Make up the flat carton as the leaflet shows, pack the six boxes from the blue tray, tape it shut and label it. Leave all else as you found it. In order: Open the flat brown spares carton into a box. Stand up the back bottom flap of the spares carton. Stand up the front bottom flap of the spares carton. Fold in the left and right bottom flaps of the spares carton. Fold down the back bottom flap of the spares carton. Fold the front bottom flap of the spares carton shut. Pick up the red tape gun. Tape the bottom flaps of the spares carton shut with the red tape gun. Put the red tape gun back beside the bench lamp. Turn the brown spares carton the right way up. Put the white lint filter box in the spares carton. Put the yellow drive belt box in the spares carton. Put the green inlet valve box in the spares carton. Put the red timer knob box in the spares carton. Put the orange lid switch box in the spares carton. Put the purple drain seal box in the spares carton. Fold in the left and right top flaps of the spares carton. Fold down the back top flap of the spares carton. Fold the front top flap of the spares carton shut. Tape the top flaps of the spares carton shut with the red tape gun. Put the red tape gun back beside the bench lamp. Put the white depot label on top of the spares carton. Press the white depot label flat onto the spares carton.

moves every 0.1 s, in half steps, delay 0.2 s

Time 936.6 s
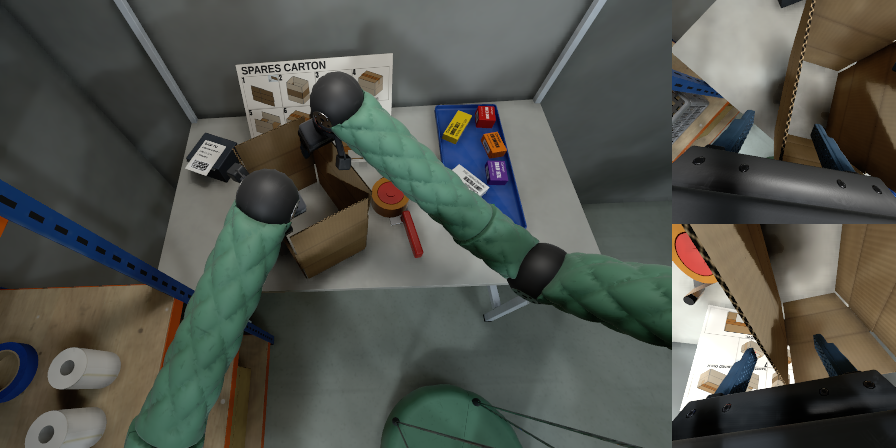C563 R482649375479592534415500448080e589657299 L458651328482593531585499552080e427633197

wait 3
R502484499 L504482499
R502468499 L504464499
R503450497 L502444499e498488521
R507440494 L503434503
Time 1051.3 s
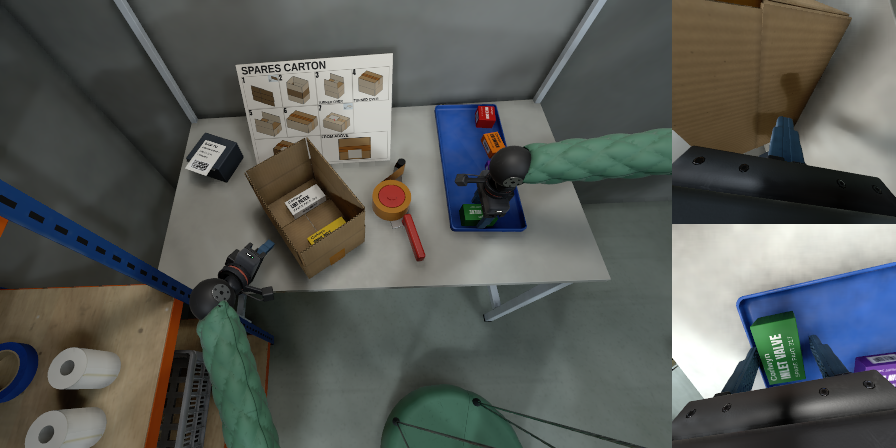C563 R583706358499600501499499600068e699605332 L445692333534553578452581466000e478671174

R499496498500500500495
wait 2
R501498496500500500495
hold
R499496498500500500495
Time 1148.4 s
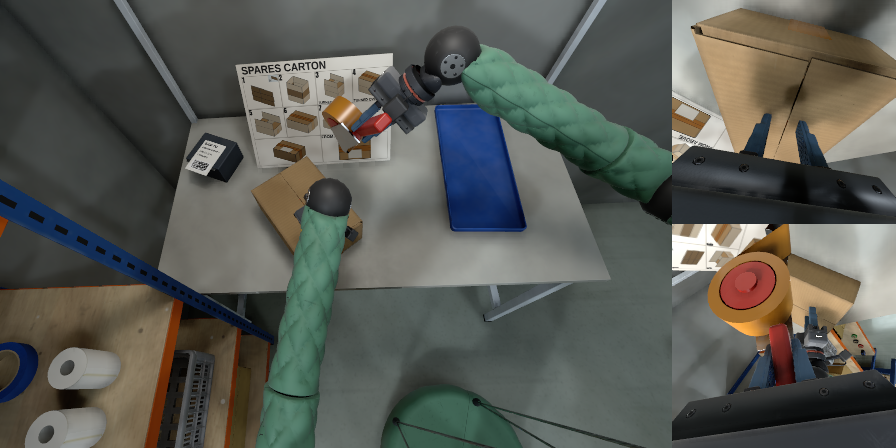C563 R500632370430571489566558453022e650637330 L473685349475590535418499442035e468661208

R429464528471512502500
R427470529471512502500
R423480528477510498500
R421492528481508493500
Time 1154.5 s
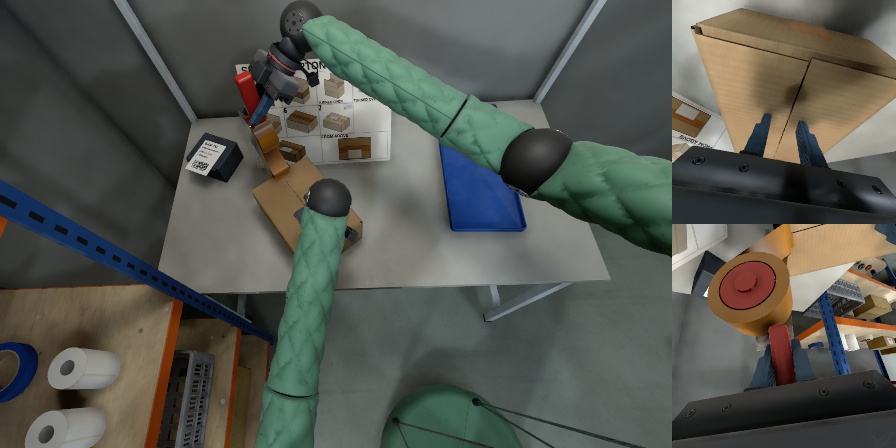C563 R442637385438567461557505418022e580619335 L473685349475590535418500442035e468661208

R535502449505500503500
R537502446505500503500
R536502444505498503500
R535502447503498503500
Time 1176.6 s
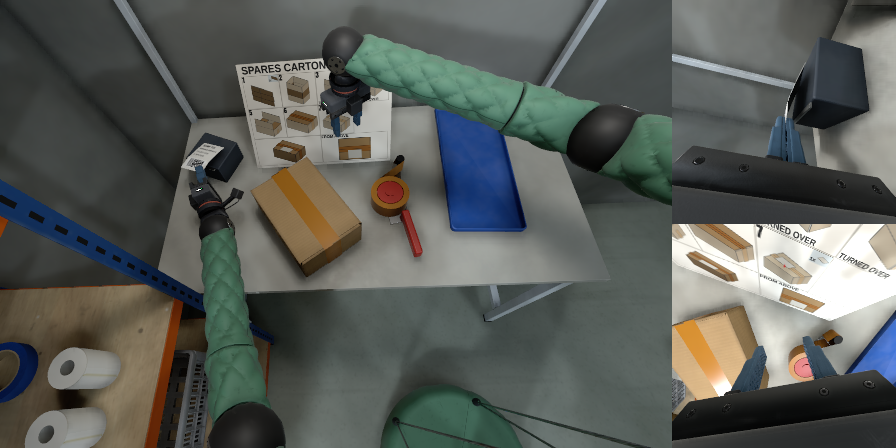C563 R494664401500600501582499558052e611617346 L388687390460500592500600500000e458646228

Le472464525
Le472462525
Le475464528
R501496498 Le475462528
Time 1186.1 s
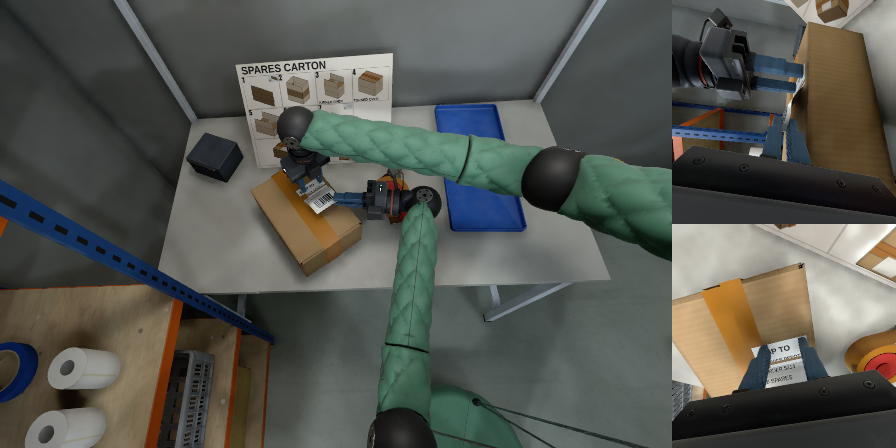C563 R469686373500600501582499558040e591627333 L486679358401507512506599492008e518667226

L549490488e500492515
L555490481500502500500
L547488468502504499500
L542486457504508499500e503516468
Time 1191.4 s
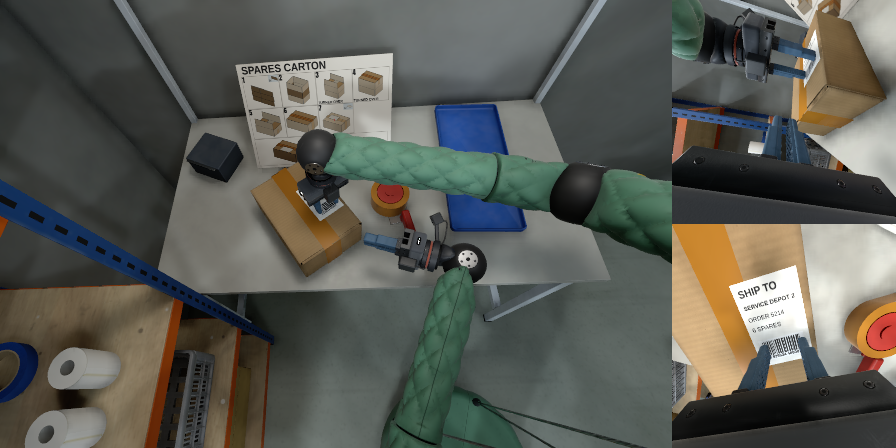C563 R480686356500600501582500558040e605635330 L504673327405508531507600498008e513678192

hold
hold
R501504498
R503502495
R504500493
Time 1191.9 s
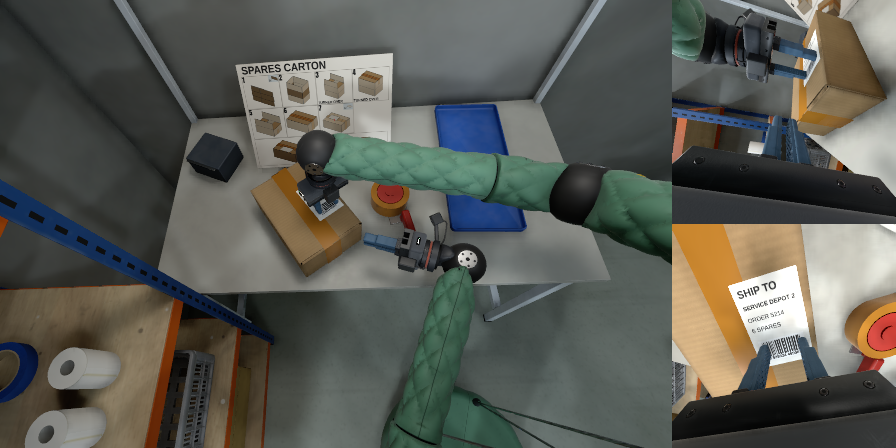C563 R480686356500600501582499558040e605635331 L504673327405508531507600498008e513678192

R507500490
R509500487
R508500485
hold
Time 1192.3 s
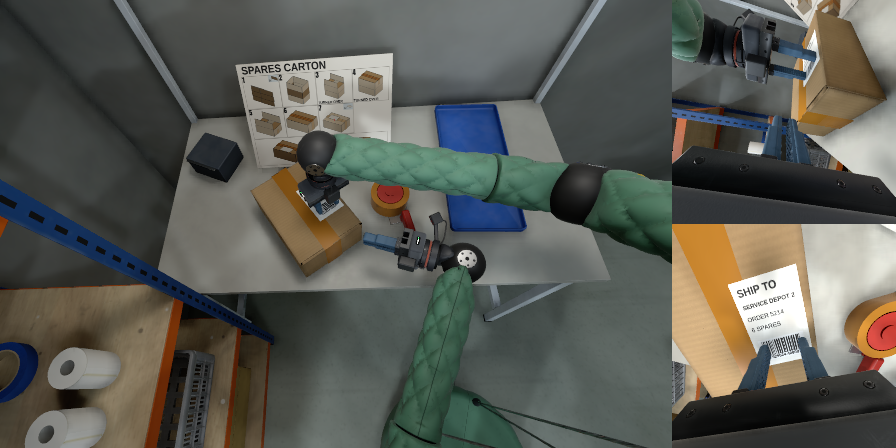C563 R481686355500600501582499558040e607636330 L504673327405508531507600498008e513678192

hold
hold
R499486498 L500496494500502500500
R499470498 L501492489499504498500
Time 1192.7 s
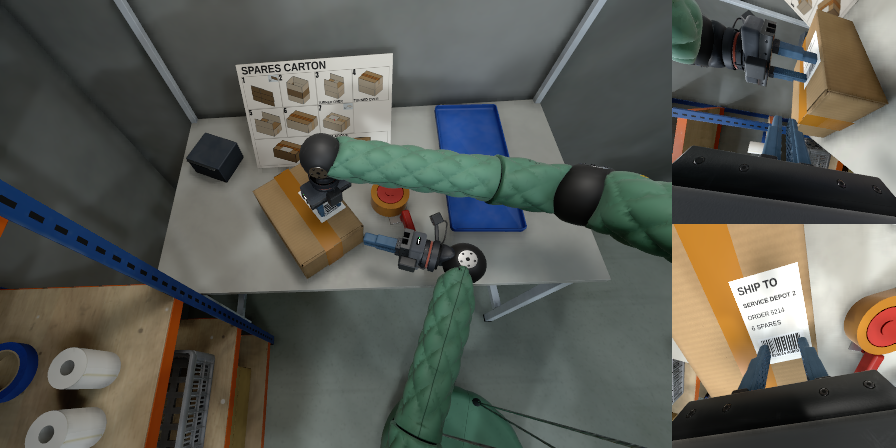C563 R482686354500600501582499558040e607636330 L504673327405508531507600498008e513678192

R501446504 L501488483499504498500
R502436508 L500486479499504498500
R502454506 L500490485
hold
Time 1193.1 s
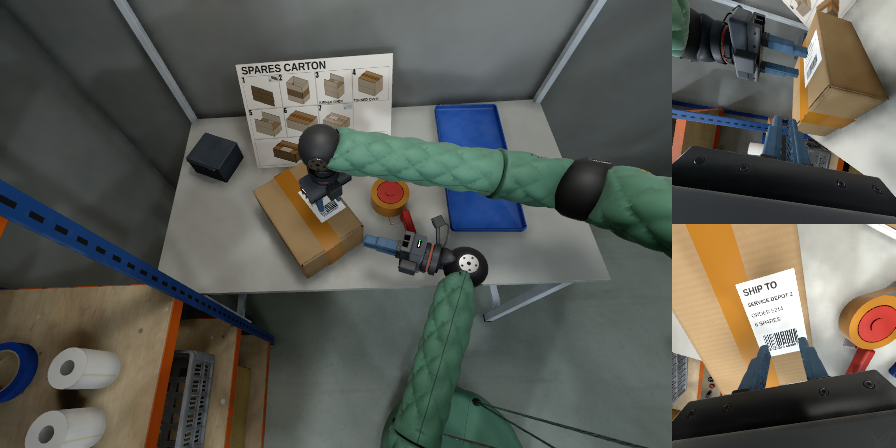C563 R482678355500600501582500558040e607634332 L505672325406509533508600497008e512678189

hold
hold
hold
hold
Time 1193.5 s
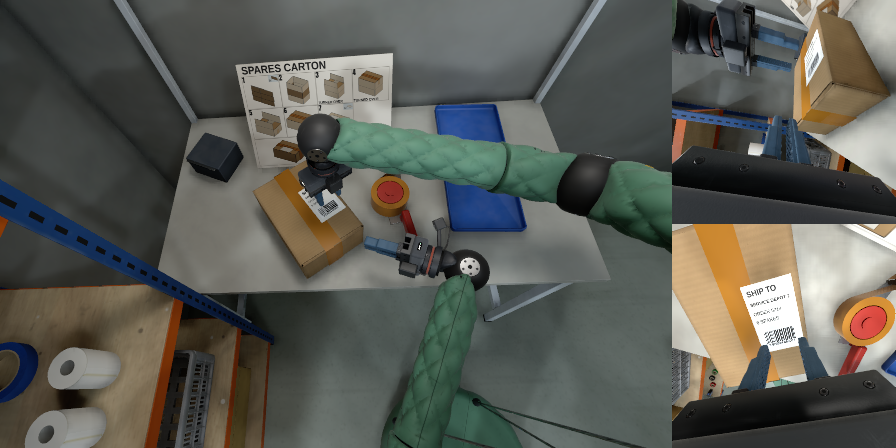C563 R483675356500600501582500558040e607633333 L505671324406509534509600497008e512678188

R498496494
hold
hold
hold
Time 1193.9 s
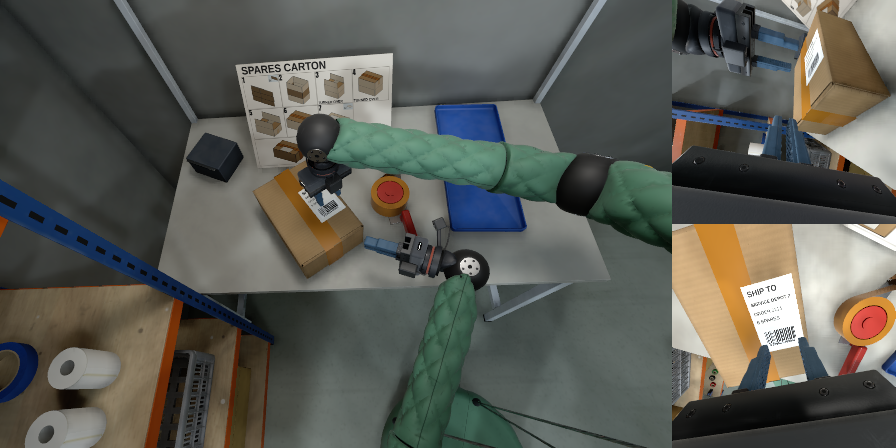C563 R482675356500600501582500558040e607633333 L505671324406509534509600497008e512678188

R498482523500500500540 L501492489499502498540
R499468548 L503488481499506496540
R502462560e483474519 L501488475499506496540e483502484
R505468561 L499488475499506498540
R502470566 L500486477499506498536
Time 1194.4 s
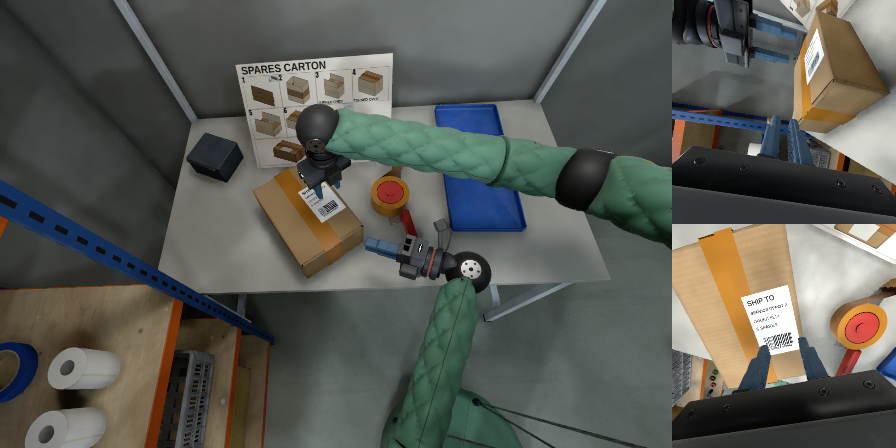C563 R482671361500600501582500558044e606630336 L505670323407511536510599496023e511679185

R500474568 L502486477499504498500
R499484565 L500486477499504498500
R498486567 L502486477499506496500
R499488569 L502488477499506496500
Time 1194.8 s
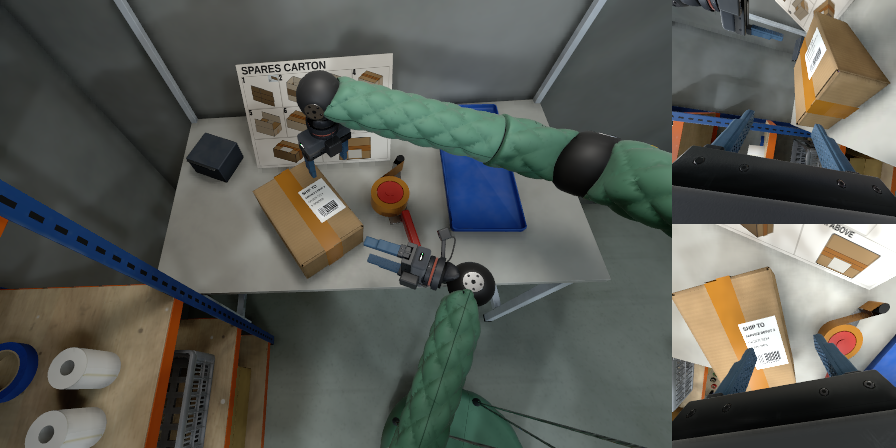C563 R483666376500600501582500558080e604624340 L505668318409513539512599495080e509679180

R498488567 L500486477499506498500
R498488567 L500486477499506498500
R497488565 L500486477499504496500
R500490558 L502486479499504496500
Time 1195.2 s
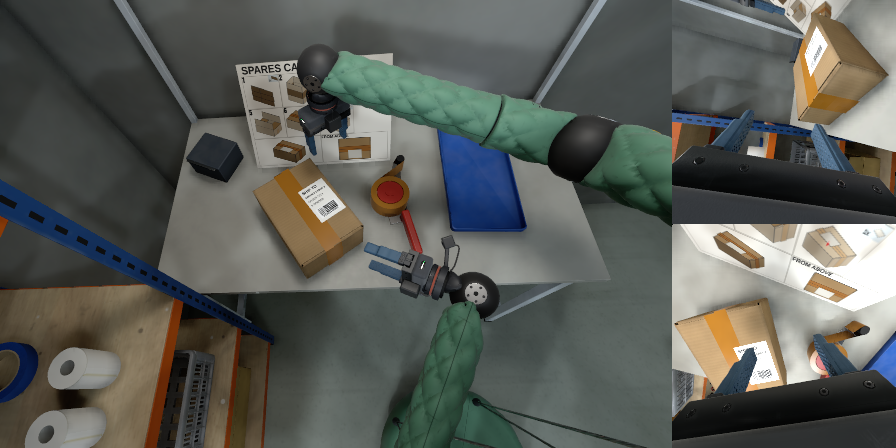C563 R482664391500600501582500558080e600618343 L506665313411515543514599493080e507679175

R499490548 L501488483499504498500
R499492534 L500492485
R500494523 L501494489500502500500
L500494494
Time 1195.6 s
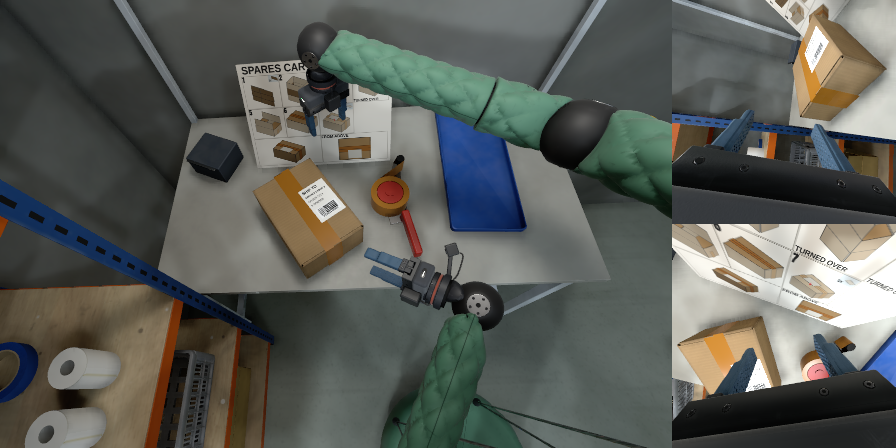C563 R482663404500600501582500558080e595612345 L506663310413518546516598492080e506679170

hold
hold
hold
hold
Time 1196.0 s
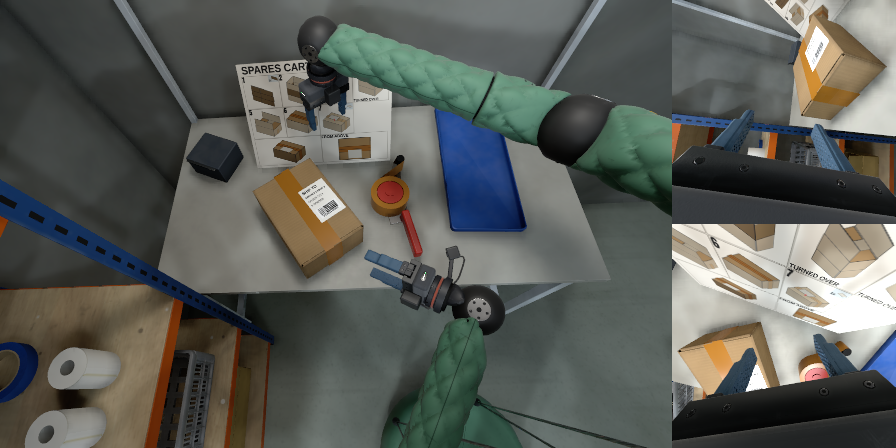C563 R482662408500600501582500558080e594610346 L506663308413518547516598492080e505679169

hold
hold
hold
hold
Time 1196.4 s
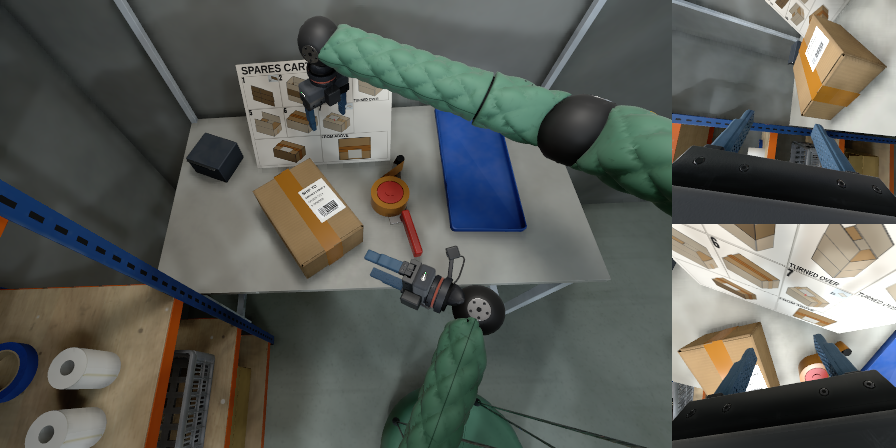C563 R482662407500600501582500558080e594611346 L506662309413518547516598492080e505679169

hold
hold
hold
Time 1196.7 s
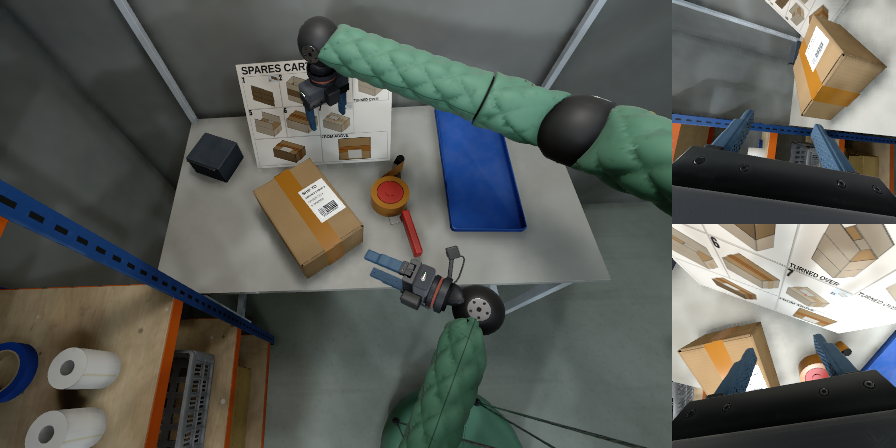C563 R482662407500600501582500558080e594611346 L506662309413518547516598492080e505679169

hold
R499496498
done
